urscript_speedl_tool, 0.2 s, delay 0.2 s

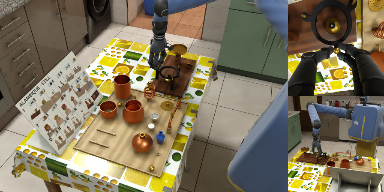R 81 935 1283, 0 100 0, -60 0 -80, 9, tips 0 -17 177, 15 15 178, -15 14 178. Base. Camera 1046, 0 67 74, 100 0 0

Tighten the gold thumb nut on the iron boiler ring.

speedl(in_tool([0.004, 0.001, 0.000, 0.01, -0.01, 1.34]), a=5)
rq_move(255)
set_thumb([0.000, 0.000, 0.000])
set_index([0.000, 0.000, 0.000])
set_middle([0.000, 0.000, 0.000])
set_base([0.000, 0.000, 0.00])
